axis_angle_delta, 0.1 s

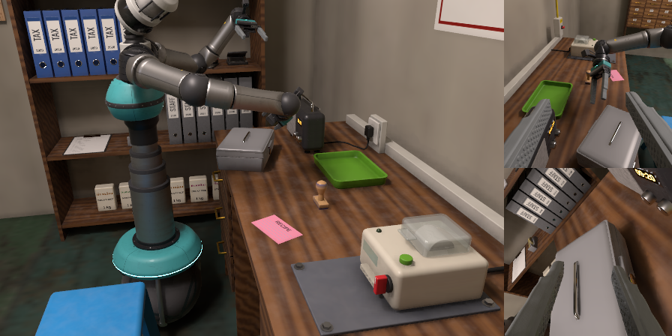R 445 -187 163, -4 89 -46, 60 -35 -72, 51. L 447 115 405, 13 -95 -29, -98 -17 13, 80. Camera 149 -1579 588, 15 91 -39, 99 -17 -2

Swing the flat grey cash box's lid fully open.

right position: 0.8 0.8 -4.6; rotation: 0.38 0.47 0.80 6.3
left position: 0.0 0.0 0.0
